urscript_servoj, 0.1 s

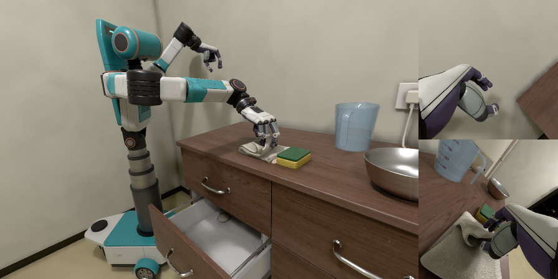R joints 94 54 -96 95 40 -83 94, 645 -365 861, 12 -13 -98, 67 -72 18, 29, tips 15 26 122, 24 70 123, 6 70 123, -9 30 75, -17 31 65. L joints 147 24 -104 118 89 -104 118, 465 70 1133, 21 15 -97, -79 -55 -26, 40, tips 15 -20 122, 23 -75 123, 7 -75 123, -8 -32 78, -18 -32 70. Torso joints 297. Camera 514 -1040 1097, -10 95 -30, 99 8 -8
servoj([1.6471, 0.9435, -1.6732, 1.6539, 0.6974, -1.4512, 1.6469]) # right
rq_move(175) # right
set_thumb([0.015, 0.026, 0.122]) # right
set_index([0.024, 0.070, 0.123]) # right
set_middle([0.006, 0.070, 0.123]) # right
set_ring([-0.009, 0.030, 0.075]) # right
set_little([-0.017, 0.031, 0.065]) # right
servoj([2.5693, 0.4109, -1.8223, 2.0599, 1.5488, -1.8090, 2.0566]) # left
rq_move(145) # left
set_thumb([0.015, -0.020, 0.122]) # left
set_index([0.023, -0.075, 0.123]) # left
set_middle([0.007, -0.075, 0.123]) # left
set_ring([-0.008, -0.032, 0.078]) # left
set_little([-0.018, -0.032, 0.070]) # left
set_torso([0.297])

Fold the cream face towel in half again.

rq_move(158) # right
set_thumb([0.015, 0.022, 0.122]) # right
set_index([0.024, 0.072, 0.123]) # right
set_middle([0.006, 0.072, 0.123]) # right
set_ring([-0.009, 0.031, 0.077]) # right
set_little([-0.017, 0.032, 0.071]) # right
rq_move(146) # left
set_ring([-0.009, -0.031, 0.077]) # left
